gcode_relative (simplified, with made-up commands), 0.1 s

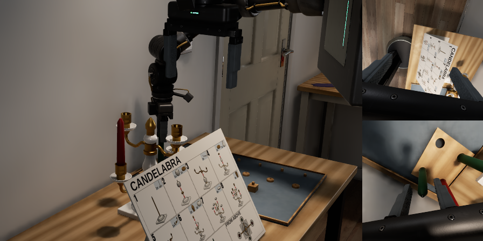R 553 -437 934, 0 0 -100, -31 95 0, 43. L 419 294 1308, 0 0 -100, 87 -50 0, 110. Camera 399 1167 1507, 5 -95 -31, -100 -7 3

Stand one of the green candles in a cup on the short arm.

T1 G91 G1 X-0.2 Y0.0 Z-4.8
